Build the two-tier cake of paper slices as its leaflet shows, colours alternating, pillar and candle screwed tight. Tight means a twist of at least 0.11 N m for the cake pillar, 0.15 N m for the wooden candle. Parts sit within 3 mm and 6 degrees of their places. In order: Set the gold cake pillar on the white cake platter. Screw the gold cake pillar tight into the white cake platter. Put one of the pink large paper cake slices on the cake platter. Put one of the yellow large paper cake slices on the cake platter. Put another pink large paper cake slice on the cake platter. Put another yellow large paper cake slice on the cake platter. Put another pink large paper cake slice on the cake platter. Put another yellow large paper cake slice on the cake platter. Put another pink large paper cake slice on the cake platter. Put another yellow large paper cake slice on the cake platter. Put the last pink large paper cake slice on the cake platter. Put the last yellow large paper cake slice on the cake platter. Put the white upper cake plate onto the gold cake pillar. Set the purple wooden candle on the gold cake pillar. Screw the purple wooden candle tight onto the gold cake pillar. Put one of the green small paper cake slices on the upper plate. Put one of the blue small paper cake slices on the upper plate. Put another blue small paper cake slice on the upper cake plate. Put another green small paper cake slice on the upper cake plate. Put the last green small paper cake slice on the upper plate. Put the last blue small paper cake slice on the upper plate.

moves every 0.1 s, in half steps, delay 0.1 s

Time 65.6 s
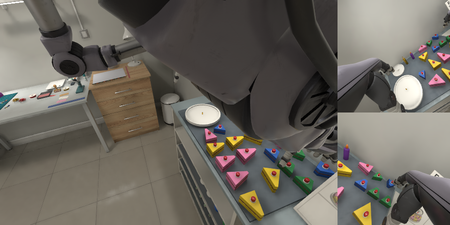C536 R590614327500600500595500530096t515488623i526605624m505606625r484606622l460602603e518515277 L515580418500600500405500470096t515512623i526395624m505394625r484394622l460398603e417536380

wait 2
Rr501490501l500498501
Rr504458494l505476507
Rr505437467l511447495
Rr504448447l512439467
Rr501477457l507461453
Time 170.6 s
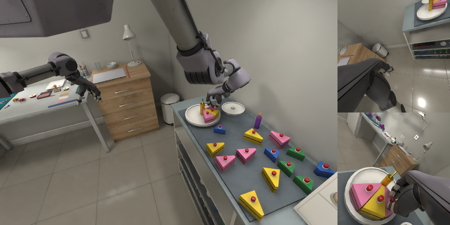C536 R550633433497600508430492571015t515533624i522562625m505564626r488543556l472540551e522549363 L388602423480594472451466419096t515512623i526395624m505394625r484394622l460398603e349538346

R501480498
R502472486t500499500i500501500r500498504l500498503
R502476463498496499500r500497506l501498505
R502486440498492499500r500497507l501498506
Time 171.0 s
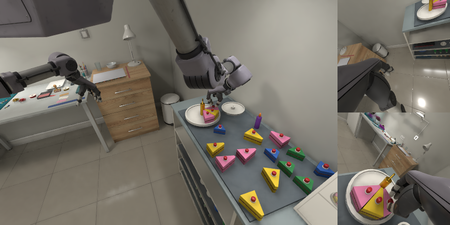C536 R550628431498600508430493571015t514531624i522561625m505563626r488541558l473539552e521551359 L388602423481594472451466419096t515512623i526395624m505394625r484394622l460398603e349538346

R502496418500488500500r500499506l500499505
R503502401498486499500i500501500l500500504
R502502395498486501500r500501503
R502502395498486501500l500500501
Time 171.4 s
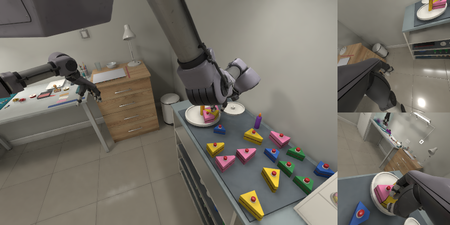C536 R551627413498600507424494564016t514531624i522562625m505563626r489540565l473538559e521554343 L388602423481594472451466419096t515512623i526395624m505394625r484394622l460398603e349538346

R504502395498486499500
R502502395498486499500
R501500399498486501500
R502500397498486501500
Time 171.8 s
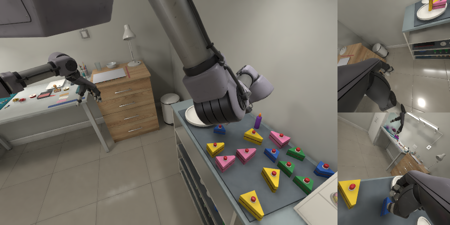C536 R551627389498600505417495556016t514531624i522563625m505563626r489540566l473538559e524553322 L388602423481594472451466419096t515512623i526395624m505394625r484394622l460398603e349538346

R504500397498486499500
R504500397498486499500
R505500393498486499500
R507502394498486499500
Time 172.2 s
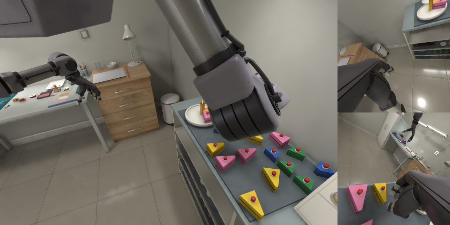C536 R552627367498600504412496547016t514531624i522563625m505563626r489540566l473538559e529546304 L388602423481594472451466419096t515512623i526395624m505394625r484394622l460398603e348538346

R505504393498486499500
R503504399498488499500
R504504397498486499500
R503502399498486499500
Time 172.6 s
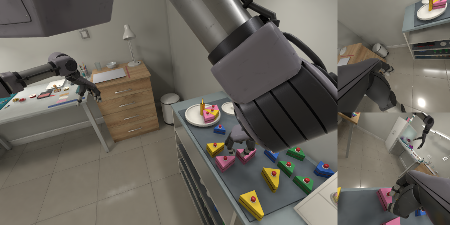C536 R553628344499600502407498537016t514531624i522563625m505563626r489540566l473538559e534535289 L388602423481594472451466419096t515512623i526395624m505394625r484394622l460398603e348538346

R501500399496486499500
R501500399496488499500
R500502409498488499500
R502502426500490500500
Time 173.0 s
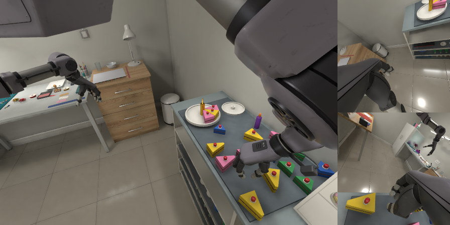C536 R554628321499600500404499528016t514531624i522563625m505563626r489540566l473538559e538523280 L388602423481594472451466419096t515512623i526395624m505394625r484394622l460398603e349538346

R501504444500492500500
R502504463498494499500
R500508479
R498510491
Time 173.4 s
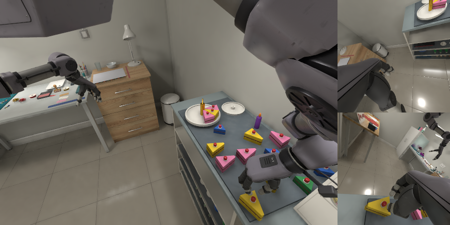C536 R554629311500600500403500522016t514531624i522563625m505563626r489540566l473538559e539519277 L388602423481594472451466419096t515512623i526395624m505394625r484394622l460398603e349538346

R499510498
R500508500
hold
hold
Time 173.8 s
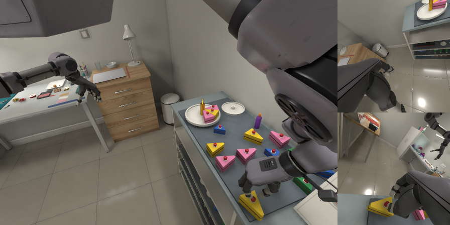C536 R554631310500600500403500522016t514531624i522563625m505563626r489540566l473538559e537521278 L388602423480594472451466419096t515512623i526395624m505394625r484394622l460398603e349538346

hold
R500514500
R502526501
R500530500
R500526500
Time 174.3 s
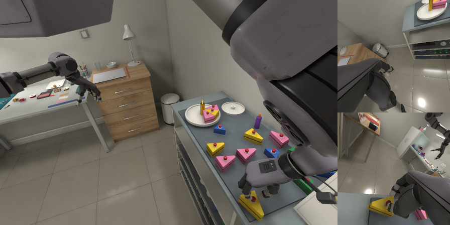C536 R554634310500600500403500523016t514531624i522563625m505563626r489540566l473538559e535524279 L388602423480594472451466419096t515512623i526395624m505394625r484394622l460398603e349538345

R498516499
R500508500
hold
hold
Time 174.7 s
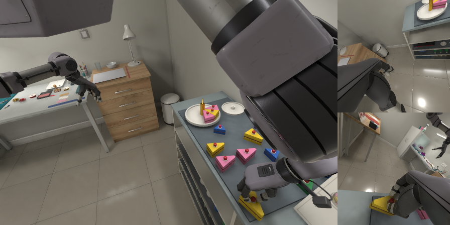C536 R554637310500600500403500522016t514531624i522563625m505563626r489540566l473538559e533529282 L388602423480594472451466419096t515512623i526395624m505394625r484394622l460398603e349538346

hold
Rt501503500i500498500m500496500
Rt501505500i500497500m500494500
Ri500497500
Rt500504500i500496500m500494499
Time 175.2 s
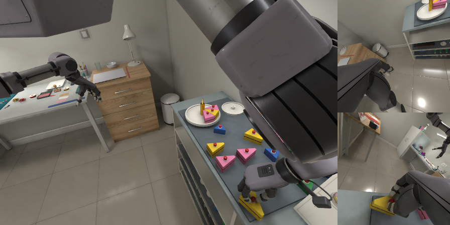C536 R554638310500600500403500522012t515533624i522561625m505560626r489540566l473538559e533529282 L388602423481594472451466419096t515512623i526395624m505394625r484394622l460398603e349538346

Rt500499500i500496500m500494499
Rt500499500m500499500
Ri500496500
Ri500496500
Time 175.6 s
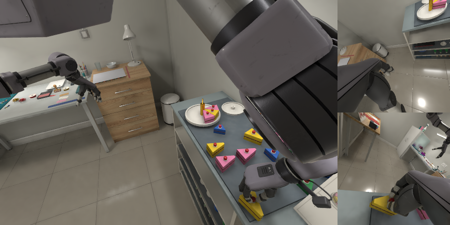C536 R554637310500600500403500522008t515533625i521557625m505556626r489540566l473538559e533529282 L388602423480594472451466419096t515512623i526395624m505394625r484394622l460398603e349538346

Rt500505499i500499500m500496499
Rt501509498i500498499m500494498r500500498l500500499
Rt501514496i500496498m500493497r500500497l500500497
R502490501t501509497i500497498m500495497
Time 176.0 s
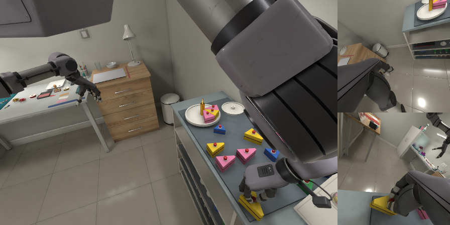C536 R554637310500600500403500522007t515534625i521556625m505556626r489540566l473538559e533529282 L388602423480594472451466419096t515512623i526395624m505394625r484394622l460398603e349538346

R502472501r500500497
R503446505t500507498r500500497l500500498
R504422516i500496499m500495498l500500498
R504414537500498500500r500500497l500500498
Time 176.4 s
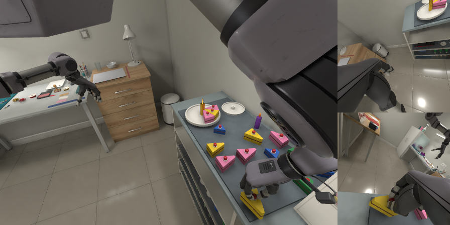C536 R554631310500600500403500523006t516535624i521557625m505556626r489540562l473538556e537522278 L388602423481594472451466419096t515512623i526395624m505394625r484394622l460398603e349538346

R501420563t500509497m500494497l500501498
R497438584t501510497i500495498r500501497l500501498
R497462599t501511497l500501498
R498484605r500501498l500501498
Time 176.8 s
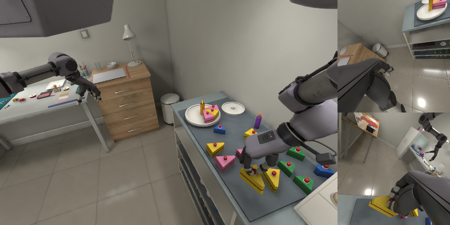C536 R554615323501600499402501521005t515535624i521556625m505555626r488541559l473539553e550504279 L388602423481594472451466419096t515512623i526395624m505394625r484394622l460398603e349538346

R499494608502502501500t500509498r500501498
R500500610502510501500t500507498i500496499m500495498l500501499
R502502606500522500500t500509497r500501499
R501502608500532500500t500507498
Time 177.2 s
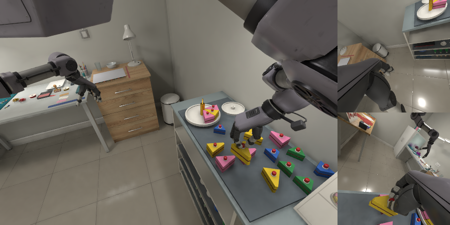C536 R554612346500600500403500525005t515535625i521556625m505555625r488542556l472540551e543523285 L388601423480594473451466419096t515512623i526395624m505394625r484394622l460398603e349538345

R499500610502536501500t500508497
R499498608502536501500t500507498
R499500608502536501500t501509497i500495498m500494497
R499500608502534501500t501510497
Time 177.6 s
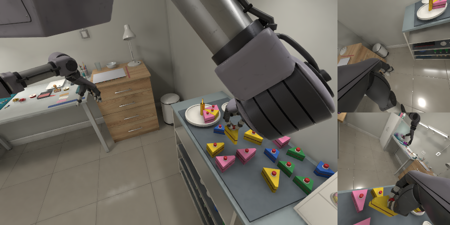C536 R554612370499600500413499548005t515535624i521556625m505555626r488543556l472540551e536538298 L388602423480594473451466419096t515512623i526395624m505394625r484394622l460398603e349538345

R500500610502536501500
R500498610502536499500m500494497
R501496608504536499500
R501498608504536499500
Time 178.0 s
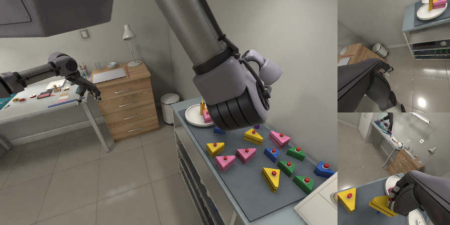C536 R554612394498600501428498570005t515535624i521556625m505555625r488543556l472540551e528550315 L388602423480594473451466419096t515512623i526395624m505394625r484394622l460398603e349538345

R502500604502534499500
R501502608502536499500
R501504608502536499500
R500504606502534499500
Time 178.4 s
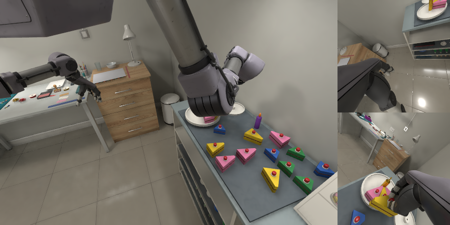C536 R554612418498600504450496587005t515535624i521556625m505555625r488543556l472540551e521555334 L388602423480594473451466419096t515512623i526395624m505394625r484394622l460398603e349538345

R497506607501534498500
R494510596501532498500
R489518576503526497500
R486526544503522497500
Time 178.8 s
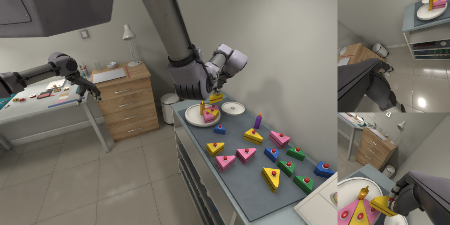C536 R553613441499600505473495596005t515535624i521556625m505555625r488543556l472540551e513555354 L388601423480594473451466419096t515512623i526395624m505394625r484394622l460398603e349538345

R484532514501518498500
R487530496501512498500
R490520491501506498500t500509497m500495498
R494512492501504498500t500507498i500497499m500496498
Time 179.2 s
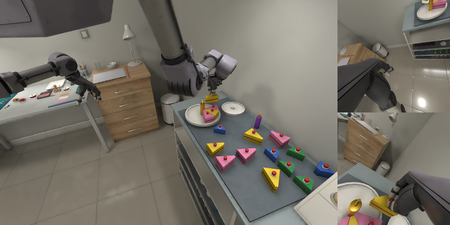C536 R550619447500600506486494599005t515535624i521556625m505555625r488543556l472540551e508555359 L388602423480594472451466419096t515512623i526395624m505394625r484394622l460398603e349538346

R495508495
R495506496
hold
R500500500
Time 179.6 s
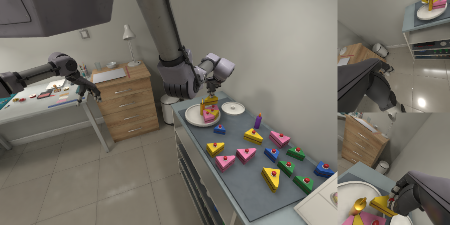C536 R549621446501600506488494599005t515535624i521556625m505555625r488543556l472540551e506556357 L388602423480594472451466419096t515512623i526395624m505394625r484394622l460398603e349538346

hold
hold
R498512499496488499500
R497524497495478496500
R495530496497484497500
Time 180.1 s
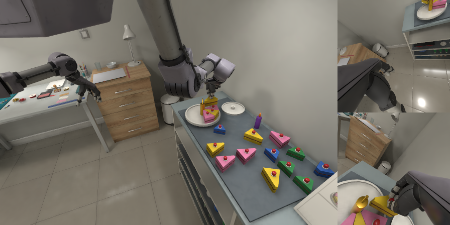C536 R548623445501600504482496598005t515535624i521556625m505555625r488543556l472540551e507555358 L388602423480594472451466419096t515512623i526395624m505394625r484394622l460398603e349538346

R490532493
R490526493
R494518492
R500514494
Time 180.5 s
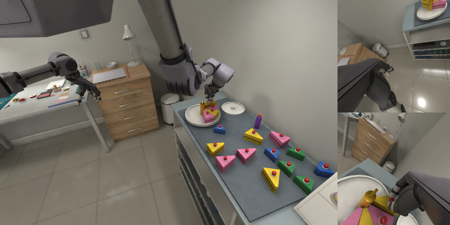C536 R547629444502600503477497597005t515535624i521556625m505555625r488543556l472540551e507555360 L388602423480594472451466419096t515512623i526395624m505394625r484394622l460398603e349538346

R501514496
R501512498
R501508498
hold
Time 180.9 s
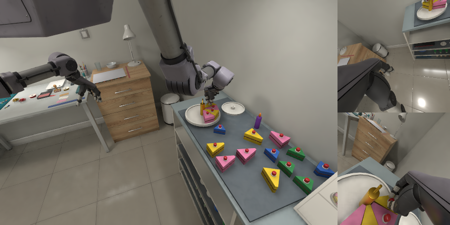C536 R547632443502600503477497597005t515535624i521556625m505555625r488543556l472540551e508555360 L388602423481594472451466419096t515512623i526395624m505394625r484394622l460398603e349538346

R501504498
hold
hold
R500500500t500508498i500496499
hold
hold
hold
R500500500
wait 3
Rt500506498i500497499m500497499
Rt500502500i500499500m500499500
Rt500499500i500501500m500501500
hold
Rt500499500i500501500m500501500
Rt500499500i500501500m500501500
Rt500496500i500504500m500504500
Ri500504500m500505500
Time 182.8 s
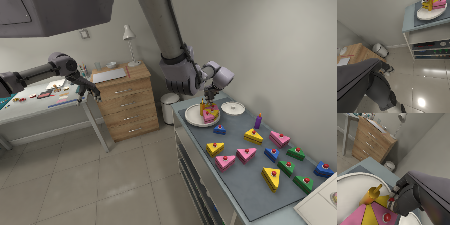C536 R547632443502600503478497597009t515533625i521558625m505557626r488543556l472540551e508555360 L388602423480594472451466419096t515512623i526395624m505394625r484394622l460398603e349538346

Rt500498500
Rr500498505l500499504
R500496500t500501500i500501500r500497506
R503480497r500498508l500499505
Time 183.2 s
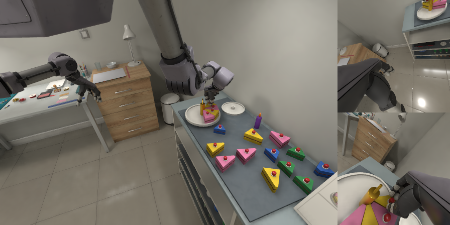C536 R547632443502600503478497597016t515530625i522562625m505562626r488542557l472540552e508555360 L388602423481594472451466419096t515512623i526395624m505394625r484394622l460398603e349538346

R507468490500506500500r500499506l500499504
R522466473500520500500r500500504l500499504
R537474456500538500500
R556486439498552501500
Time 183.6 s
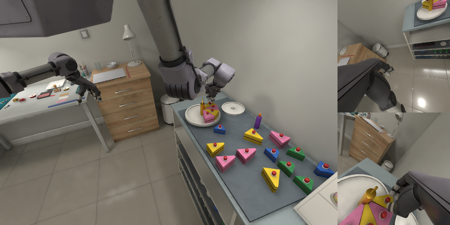C536 R549626441503600503484497599016t515531625i522562625m505562626r489540565l473538558e506556355 L388601423481594472451466419096t515512623i526395624m505394625r484394622l460398603e349538346

R568498428498560501500
R576500421500564500500
R576500420500566500500
R578500422500566500500
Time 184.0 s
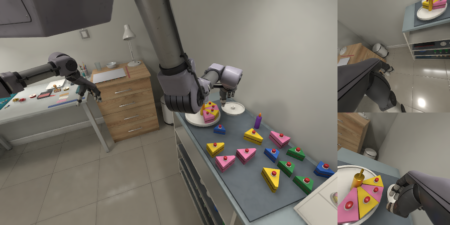C536 R563625426502600501527498596016t515531625i522562625m505562626r489540566l473538559e507559341 L388602423481594472451466419096t515512623i526395624m505394625r484394622l460398603e349538346

R578500422500566500500
R578500420500566500500
R576502421498566499500
R575502423498566499500
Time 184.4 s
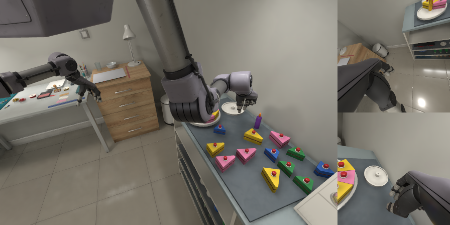C536 R580624408501600500570499571016t515531625i522562625m505562626r489540566l473538559e511558331 L388602423481594472451466419096t515512623i526395624m505394625r484394622l460398603e349538346

R574502421500564500500
R576502420500564500500
R573502423498564499500
R567500429498560499500
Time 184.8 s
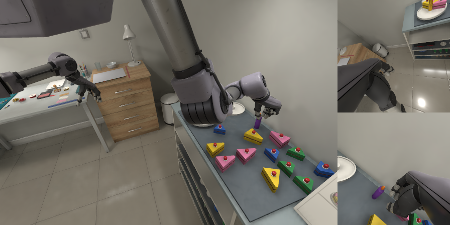C536 R597625391501600500596499529016t515531625i522562625m505562626r489540566l473538559e518556326 L388602423481594472451466419096t515512623i526395624m505394625r484394622l460398603e349538346

R559504436500554500500
R544516452500544500500
R527526470498532501500
R512526487498520501500
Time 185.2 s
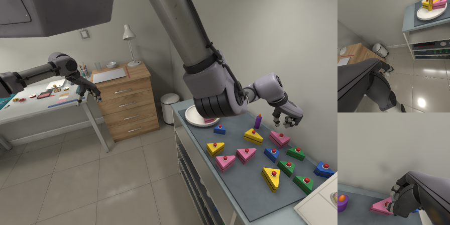C536 R610626377500600501599500489016t515531625i522562625m505562626r489540566l473538559e525553329 L388602423481594472451466419096t515512623i526395624m505394625r484394622l460398603e349538346

R505520495500512500500
R500514500
R498508499498502499500
R498504499
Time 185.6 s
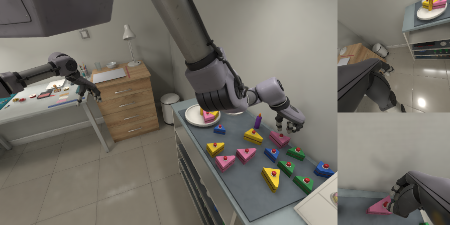C536 R612630376500600500598500479016t515531625i522562625m505562626r489540566l473538559e527553334 L388602423480594472451466419096t515512623i526395624m505394625r484394622l460398603e349538346

hold
hold
R499502502
R498514499
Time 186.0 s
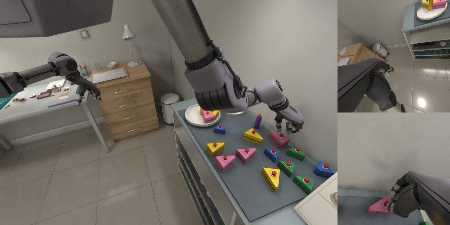C536 R611631376500600500598500478016t515531625i522562625m505562626r489540566l473538559e526553334 L388602423481594472451466419096t515512623i526395624m505394625r484394622l460398603e349538346

R498526499
R498530501
R499524502
R500516500
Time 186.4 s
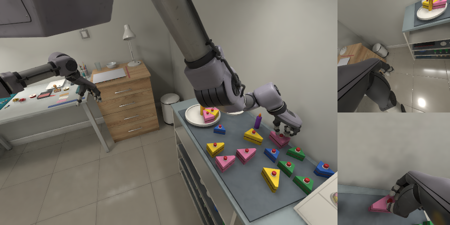C536 R611636376500600500598500478016t515531625i522562625m505562626r489540566l473538559e526553338 L388602423480594472451466419096t515512623i526395624m505394625r484394622l460398603e349538346

R500508500
hold
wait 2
Rt500505500i500497500m500496500
Rt500506500i500495500m500494500
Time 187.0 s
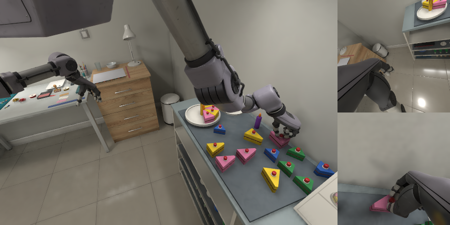C536 R611638376500600500598500478016t515531625i522562625m505562626r489540566l473538559e527552340 L388602423481594472451466419096t515512623i526395624m505394625r484394622l460398603e349538346

Rt500506500m500494500
Rt500506500i500495500m500494500
Rt500503499i500499500m500498499
Rt501508497i500497498m500496497r500500499l500500499
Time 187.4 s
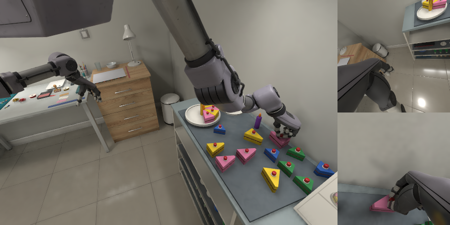C536 R611638376500600500598500478007t515535625i521558626m505557627r489540566l473538559e527552340 L388602423481594472451466419096t515512623i526395624m505394625r484394622l460398603e349538346

Rt501512495i500495498m500495496r500500497l500500497
Rt501513496m500494497
Rt501512496m500493497r500500497
Rr500500497l500500498
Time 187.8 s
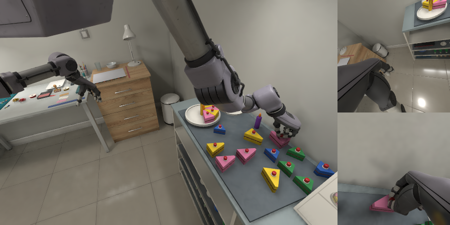C536 R611638376500600500598500478006t515537624i521558625m505558626r489540563l473538557e527552340 L388602423481594472451466419096t515512623i526395624m505394625r484394622l460398603e349538346

Rt501511496l500500498
Rr500500497l500500498
Rr500501497l500501498
R500490500
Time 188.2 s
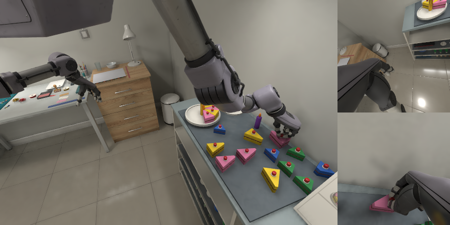C536 R611638376500600500598500478006t515537624i521558625m505557626r489540560l473538554e527552340 L388602423481594472451466419096t515512623i526395624m505394625r484394622l460398603e349538346

R500472500r500501498l500501498
R499448502500490500500
R498424506500470500500
R488412513500454500500i500494498r500501499l500501499
